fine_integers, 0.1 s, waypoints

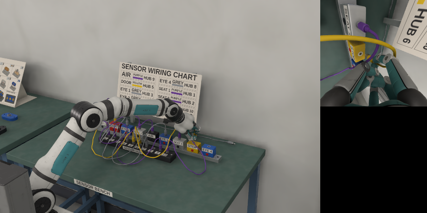R 823 -272 120, 65 -17 -74, 43 -72 54, 22, tips 0 23 109, 9 -3 144, -16 -18 82, -4 8 144, -23 -7 146. Base. Camera -739 -1058 1034, 78 48 -40, 52 -85 -3
82337,-27171,12002,24558,8687,8239,2176,0,2338,10944,936,-340,14431,-1565,-1821,8179,-402,834,14423,-2278,-716,14633,0,0,0

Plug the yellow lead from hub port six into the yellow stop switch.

82329,-27174,12004,24452,8812,8136,1845,0,2777,10017,187,185,13906,-1264,-1673,9316,196,270,13949,-2287,-726,14637,-5,43,0
